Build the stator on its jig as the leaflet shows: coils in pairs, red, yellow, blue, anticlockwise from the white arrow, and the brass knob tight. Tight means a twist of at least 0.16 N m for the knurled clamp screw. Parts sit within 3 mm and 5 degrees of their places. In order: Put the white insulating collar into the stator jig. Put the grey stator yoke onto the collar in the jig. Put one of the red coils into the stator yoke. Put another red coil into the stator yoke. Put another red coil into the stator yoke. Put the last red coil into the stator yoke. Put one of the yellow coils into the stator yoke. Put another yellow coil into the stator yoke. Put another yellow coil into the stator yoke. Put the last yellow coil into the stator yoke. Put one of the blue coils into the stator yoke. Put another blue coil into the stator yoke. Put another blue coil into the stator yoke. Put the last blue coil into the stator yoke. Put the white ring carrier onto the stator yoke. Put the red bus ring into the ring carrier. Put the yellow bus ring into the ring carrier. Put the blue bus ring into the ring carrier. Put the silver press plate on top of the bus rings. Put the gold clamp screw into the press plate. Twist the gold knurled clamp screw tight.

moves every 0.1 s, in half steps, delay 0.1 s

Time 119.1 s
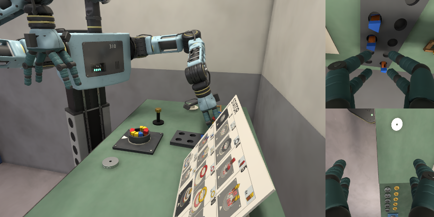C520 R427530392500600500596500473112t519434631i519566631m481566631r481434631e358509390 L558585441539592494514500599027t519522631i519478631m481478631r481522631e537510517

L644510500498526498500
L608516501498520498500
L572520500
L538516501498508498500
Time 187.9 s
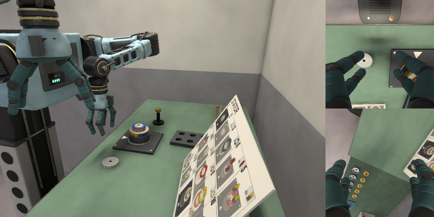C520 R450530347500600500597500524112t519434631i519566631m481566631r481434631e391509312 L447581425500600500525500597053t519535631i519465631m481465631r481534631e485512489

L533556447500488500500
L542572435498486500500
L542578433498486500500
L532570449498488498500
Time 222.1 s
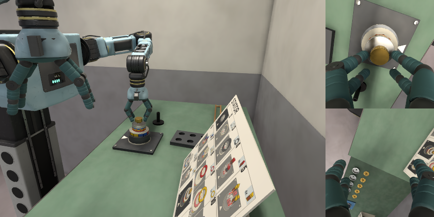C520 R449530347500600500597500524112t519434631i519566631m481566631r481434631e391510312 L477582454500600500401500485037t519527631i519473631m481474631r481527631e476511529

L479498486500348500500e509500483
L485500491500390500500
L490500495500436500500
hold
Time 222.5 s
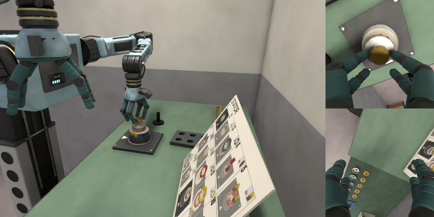C520 R450530347500600500597500524112t519434631i519566631m481566631r481434631e391510312 L474582452500600500442500419037t519527631i519473631m481474631r481527631e477511527

hold
hold
hold
L498500500t500493500i500507500m500505500r500494500
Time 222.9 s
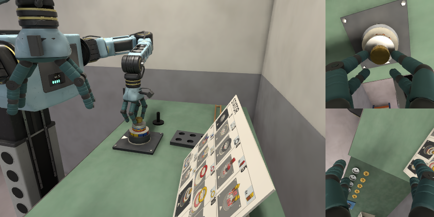C520 R450530347500600500597500524112t519434631i519566631m481566631r481434631e391510312 L473582452500600500452500412037t519527631i519473631m481474631r481527631e478511527

L498500500498504500500t500487500i500513500m500511500r500488500
L500502504498524500500m500511500r500488500
L503500508500552500500t500496498i500508497m500506498r500493498
L509502513500590500500t499488494i500522490m500515493r500484492
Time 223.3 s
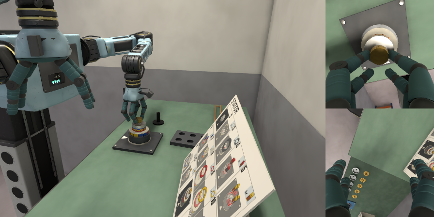C520 R449530347500600500597500524112t519434631i519566631m481566631r481434631e391510312 L473582452500600500447500416026t519520633i519478633m481483631r481517631e477511527

L515502515500622500500t499480489i500534482m500525486r500475485e493498511
L519500512500644500500t500478489i500535481m500525486r500476485e495496510
L521498508500654500500t500476490i500536481m500519490r500482490e498494504
L524498504500658500500m500517491r500484491e500496500
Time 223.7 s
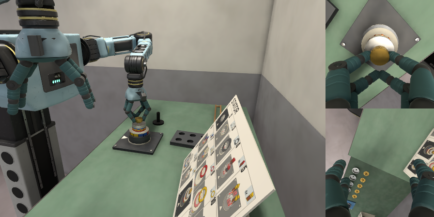C520 R450530347500600500597500524112t519434631i519566631m481566631r481434631e391510312 L476583454500600500406500465024t519520630i519479631m481494625r481505625e477511528

L524498498500658500500e502498498
L523498492500660500500e504496494
L521498488500660500500e507498487
L517498483500660500500e509498483
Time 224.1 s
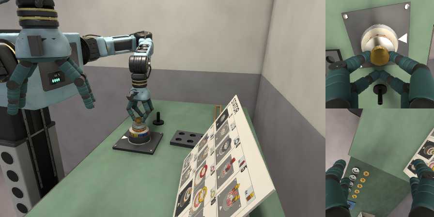C520 R450530347500600500597500524112t519434631i519566631m481566631r481434631e391509312 L479583454500600500408500538024t518520630i519480631m481494626r481505625e477511528

L512498479498660500500e510496479
L508498477498660500500
L502498476500660500500
L496498476500660498500
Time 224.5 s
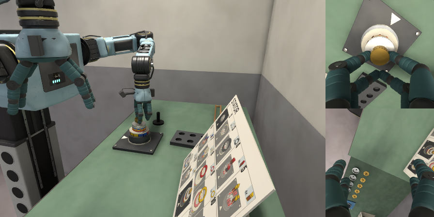C520 R450530347500600500597500524112t519434631i519566631m481566631r481434631e391510312 L482583451500600500480500598024t518520630i519480631m481494626r481505625e478510526

L492498475500660498500e512498475
L486498479500658500500e510494477
L482498480500658500500e510498479
L477498484500660500500e508498483
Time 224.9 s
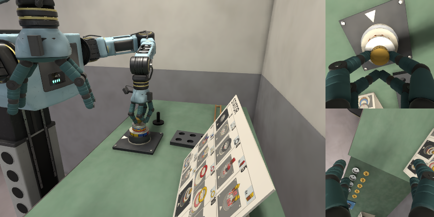C520 R450530347500600500597500524112t519434631i519566631m481566631r481434631e391509312 L481583447500600500562500578024t518520630i519480631m481494626r481505625e480510522

L475498490500660500500e505500486
L472498496500660500500e503498492
L472498500500658500500e502500496
L473500506500658500500e500500504
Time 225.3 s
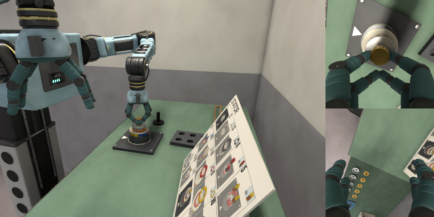C520 R450530347500600500597500524112t519434631i519566631m481566631r481434631e391509312 L477583445500600500600500503024t519520630i519480631m481494626r481505625e481510519

L475500512500660500500e497500510
L477498516500660500500e495498514
L480498518500656500500e493496513
L486498519500636500500
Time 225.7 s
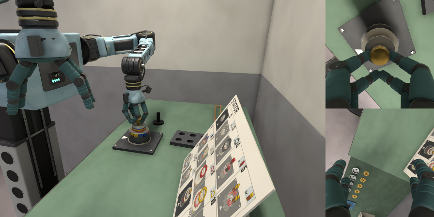C520 R449530347500600500597500524112t519434631i519566631m481566631r481434631e391509312 L474583446500600500574500433024t519520630i519480631m481494626r481505625e480510520

L491498517500608500500t500482493i499528487m500513493r500487493
L493498511500570500500t500494498i500510497m500505498r500496498
L496496506500528500500t500501500i500499500m500499500r500501500
L500496496500468500500t500503500i500497500m500497500r500503500
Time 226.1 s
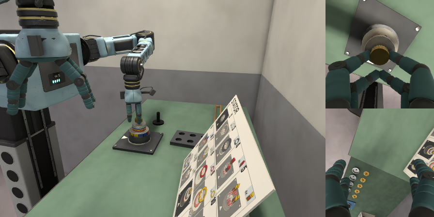C520 R450530347500600500597500524112t519434631i519566631m481566631r481434631e391509312 L473583449500600500517500401026t519521630i519479631m481494626r481506626e479510523

L503498488500412500500t500505500i500495500m500495500r500504500
L508498483500372500500t500507500i500494500m500487503r500513503e508496481
L511500483500352500500t500505500i500496500m500485504r500515504
L517500485500346498500t500501500i500499500m500486504r500514504
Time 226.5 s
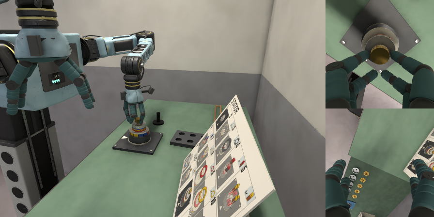C520 R449530347500600500597500524112t519434631i519566631m481566631r481434631e391509312 L473583447500600500549500413035t519526631i519474631m481489627r481510626e480510522

L519500490500344500500r500510503
L523500494500342500500m500495502e503498492
L522498498500342500500m500497501
L524498504500342500500r500502500
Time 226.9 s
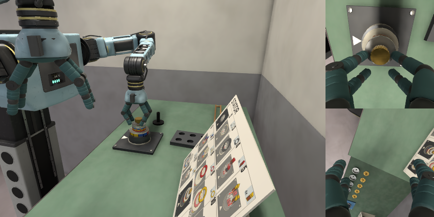C520 R450530347500600500597500524112t519434631i519566631m481566631r481434631e391509312 L477583445500600500599500490038t519527631i519473631m481475631r481525631e481510520

L521498510500342500500
L519500516500342500500m500499500r500501500e495502514
L516500519500344498500e495500516
L512500523500344498500e492500517
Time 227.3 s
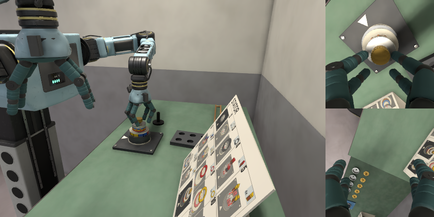C520 R450530347500600500597500524112t519434631i519566631m481566631r481434631e391509312 L480583446500600500573500569037t519527631i519473631m481474631r481526631e480510521

L508500525500344500500e490498521
L502500526500342500500
L498498526500342500500
L492498525500342500500
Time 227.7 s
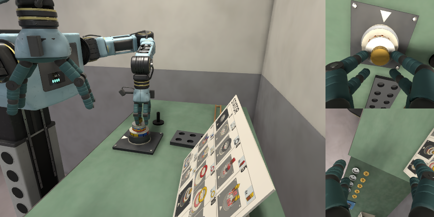C520 R449530347500600500597500524112t519434631i519566631m481566631r481434631e391509312 L482583450500600500496500600037t519527631i519473631m481474631r481526631e479510524

L488500523500350500500e490502519
L491500517500390500500
L493500509
hold
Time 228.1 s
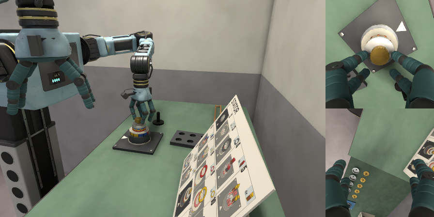C520 R450530347500600500597500524112t519434631i519566631m481566631r481434631e391509312 L481583453500600500430500571037t519527631i519473631m481474631r481526631e477511527

hold
hold
hold
Lt500495501i500506500m500506500r500495501
L498500502498504500500t500489501i500513500m500512500r500489501
